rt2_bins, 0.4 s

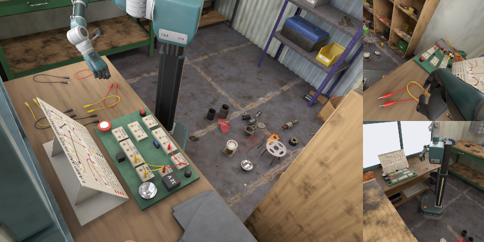R 239 -281 902, -9 10 -99, 52 85 4, 7, tips 17 31 107, 18 63 108, 6 44 74, -10 40 66, -21 39 59. Base. Camera 1211 182 1791, -67 -3 -74, -19 97 14

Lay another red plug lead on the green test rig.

0 64 87 120 142 148 112 234 128 128 128 128 128 128 128 128 128 128 128 128 128 128 128 128 128 128
